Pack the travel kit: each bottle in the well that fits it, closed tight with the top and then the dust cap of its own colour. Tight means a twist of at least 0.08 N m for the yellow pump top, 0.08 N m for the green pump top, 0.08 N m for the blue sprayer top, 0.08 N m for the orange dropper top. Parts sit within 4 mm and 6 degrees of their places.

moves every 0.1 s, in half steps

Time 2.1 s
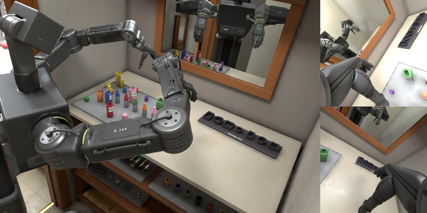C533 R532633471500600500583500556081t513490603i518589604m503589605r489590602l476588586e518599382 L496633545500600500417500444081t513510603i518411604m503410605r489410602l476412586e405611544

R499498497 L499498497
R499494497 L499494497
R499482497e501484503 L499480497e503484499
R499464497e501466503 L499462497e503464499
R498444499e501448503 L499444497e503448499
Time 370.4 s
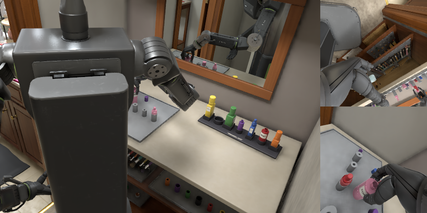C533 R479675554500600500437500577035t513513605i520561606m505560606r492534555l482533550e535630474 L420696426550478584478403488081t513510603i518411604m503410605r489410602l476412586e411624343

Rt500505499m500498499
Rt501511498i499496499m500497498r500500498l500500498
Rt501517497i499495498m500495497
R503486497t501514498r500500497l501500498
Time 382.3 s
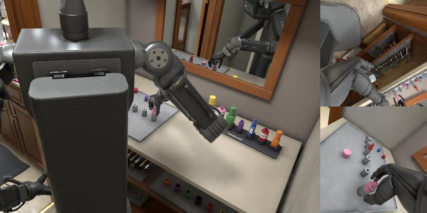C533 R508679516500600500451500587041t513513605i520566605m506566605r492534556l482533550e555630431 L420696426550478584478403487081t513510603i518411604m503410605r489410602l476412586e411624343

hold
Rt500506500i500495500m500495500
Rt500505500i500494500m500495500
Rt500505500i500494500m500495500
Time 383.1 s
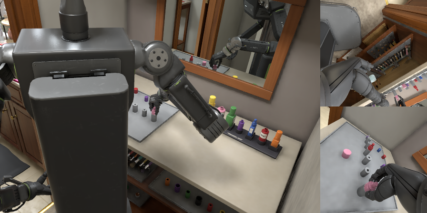C533 R508679516500600500451500587022t513521605i520555606m506555606r492534556l482533550e555630431 L420696426550478584478403487081t513510603i518411604m503410605r489410602l476412586e411624343

Rt501516496i499494498m499495498r500500497l500500498
Rt502518494i499491497m499493497l501500498
Rr500500497l501500498
R498488499t502517495i498489497m500491497l501500498
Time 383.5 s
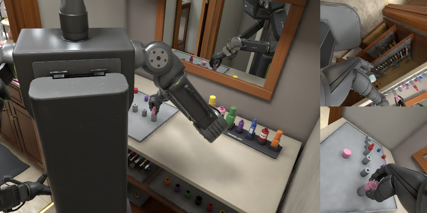C533 R508679516500600500451500587020t513524604i521556605m505555605r492534553l482533548e555630431 L420696426550478584478403487081t513510603i518411604m503410605r489410602l476412586e411624343

R498464499r500500498
R500440500500504500500r500500498l500500498
R506422502500510500500
R529420503500518500500m500493497r500500498l500500498
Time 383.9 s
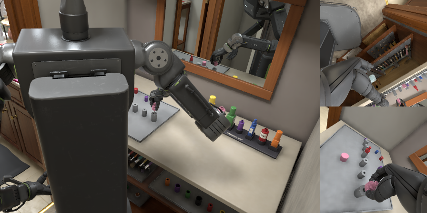C533 R508671516500600500453500588020t513523605i520555606m505555605r492534551l482533546e557629432 L420696426550478584478403487081t513510603i518411604m503410605r489410602l476412586e411624343

R563428507500526500500e517480485
R598442508500532500500e521476473
R617456508500534500500r500501498l500501499e519476466
R625466508500534500500e517476466
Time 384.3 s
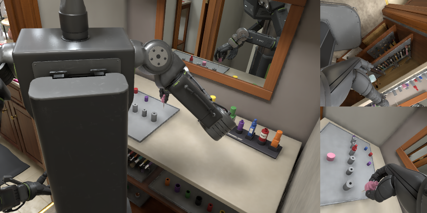C533 R521661517499600500467500595020t513523605i520555606m505555605r492534549l482533544e560625428 L420696426550478584478403487081t513510603i518411604m503410605r489410602l476412586e411624343

R627472509498534499500e514480469
R629476509498534499500
R632476508499534497500r499501499l500501499
R634476507501534498500
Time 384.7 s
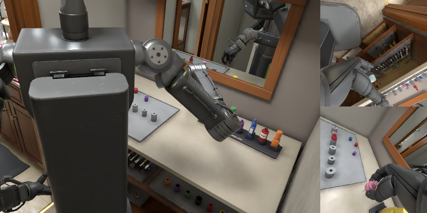C533 R539657518499600500483500599020t513523605i520555606m505555605r492534548l482534544e562622424 L420696426550478584478403487081t513510603i518411604m503410605r489410602l476412586e411624343

R641476507501534498500
R641476507501534498500
R641478507499534497500
R637482506499532497500
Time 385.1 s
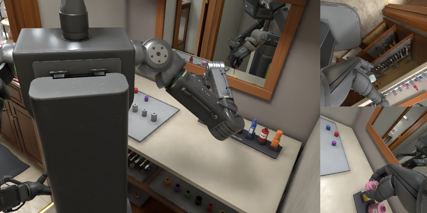C533 R564652519499600500504500600020t513523605i520555606m505555605r491535547l482535543e564620423 L420696426550478584478403487081t513510603i518411604m503410605r489410602l476412586e411624343

R634488507501528498500
R620500506501522498500
R597518506
R564526503
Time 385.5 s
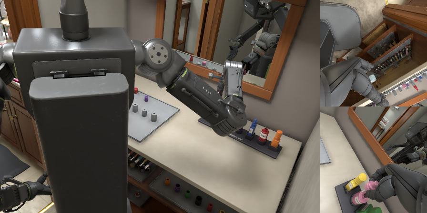C533 R584652520499600500517500598020t513523605i520555606m505555605r491535547l482535543e566618425 L420696426550478584478403487081t513510603i518411604m503410605r489410602l476412586e411624343

hold
R512510502
hold
hold
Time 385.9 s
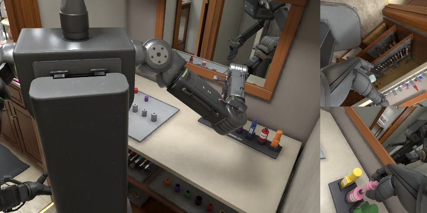C533 R589654520499600500518500598020t513523605i520555606m505555605r491535547l482535543e566618426 L420696426550478584478403487081t513510603i518411604m503410605r489410602l476412586e411624343

R498500499
hold
R499504497503500503500
R499508497508500507500
R499526497
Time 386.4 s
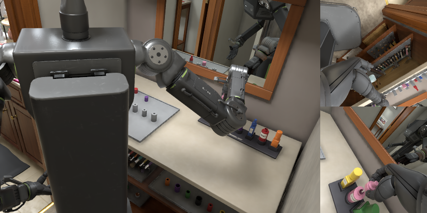C533 R589655520497600502518498598020t513523605i520555606m505555605r491535547l482535543e566618426 L420696426550478584478403487081t513510603i518411604m503410605r489410602l476412586e411624343

R498542499
R496554501
R497552501
R497536501
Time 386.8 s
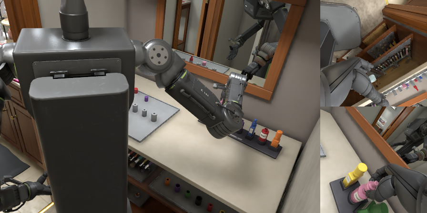C533 R589664520496600504518497598020t513523605i520555606m505554605r491535547l482535543e563621426 L420696426550478584478403487081t513510603i518411604m503410605r489410602l476412586e411624343

hold
Rt501518494r500501500
hold
hold
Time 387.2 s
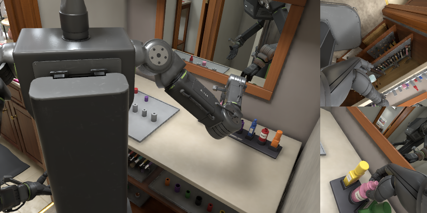C533 R589665520497600504518497598020t512523604i520555606m505555605r491536547l482535543e563622426 L420696426550478584478403487081t513510603i518411604m503410605r489410602l476412586e411624343

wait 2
R497500501
R497502501
R500506500
R500508500
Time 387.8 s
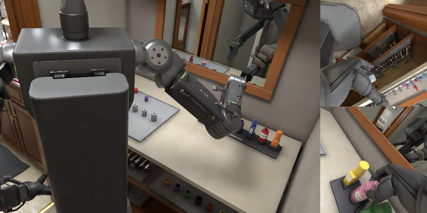C533 R589665520497600504518497598020t512523604i520555606m505555605r491536547l482535543e563622426 L420696426550478584478403487081t513510603i518411604m503410605r489410602l476412586e411624343

R500512500
R497512501502502501500
R497512501
R497512501
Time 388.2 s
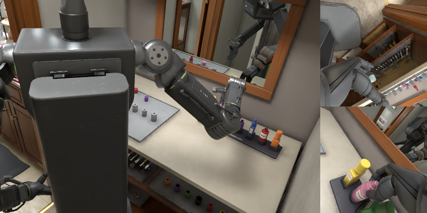C533 R589668521496600504519496598019t512523604i520555606m505555605r491536547l482535543e562623426 L420696426550478584478403487081t513510603i518411604m503410605r489410602l476412586e411624343

R498512499
R499514497
R497514497
R496516499
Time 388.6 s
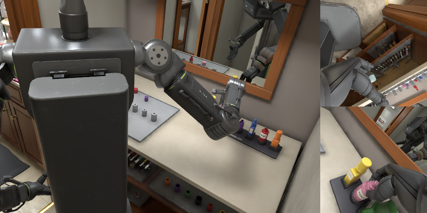C533 R589669520496600505519496598019t512523604i520555606m505555605r491536547l482535543e562623426 L420696426550478584478403487081t513510603i518411604m503410605r489410602l476412586e411624343

R498514499
hold
R499500502
R499500502t502516496
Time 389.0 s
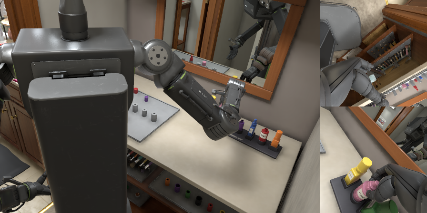C533 R589669520496600505519496598019t512523604i520555606m505555605r491536547l482535543e561624426 L420696425550478583478403487081t513510603i518411604m503410605r489410602l476412586e411624343

hold
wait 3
R498502499t502513497i499492498m500495499
R498500499t501505499i500497499m500498499
R498496499t500499500i500501500m500501500
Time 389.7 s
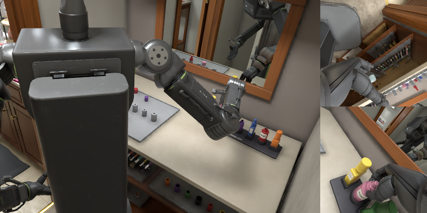C533 R589669520496600505519496598020t512522605i520555606m505555605r491536547l482535543e562623426 L420696426550478584478403487081t513510603i518411604m503410605r489410602l476412586e411624343

R498488499t500499500i500501500m500501500
R496468501t500498500i499502500m500502500
R491444503t500498500i500502500m500502500
R470422509500496500500t500495500i500506500m500506500r500499501l500500501
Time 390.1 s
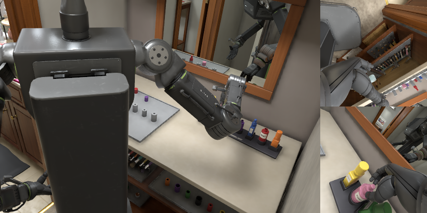C533 R588663521496600505519496598026t512519605i520558606m505558605r491536547l482535543e562622426 L420696426550478584478403487081t513510603i518411604m503410605r489410602l476412586e411624343

R444412518498490499500t500495500i500506500m500506500r500498503l500500502
R410426526498484499500r500499505l500499503
R382448534499480497500l501498505
R366476539498480499500r500500502
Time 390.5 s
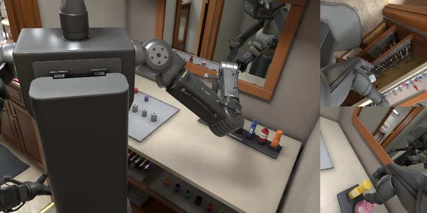C533 R574652525497600504511497599036t512515605i520564606m505563605r491534552l482533547e564620427 L420696426550478584478403487081t513510603i518411604m503410605r489410602l476412586e411624343

R358496543500478500500r500500502l500500501
R357508547500478500500l500500502
R357514547500478500500r500500502
R354520544500478500500
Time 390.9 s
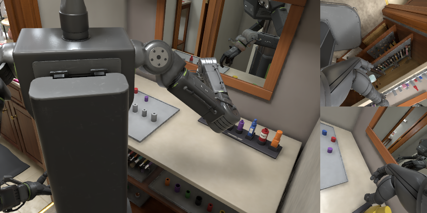C533 R552653532498600503499497600036t512515605i520564606m505563605r491534554l482533550e563621434 L420696426550478584478403487081t513510603i518411604m503410605r489410602l476412586e411624343

R351524541500476500500r500500501
R352524537500476500500r500500501
R356522536500476500500
R358520537500478500500
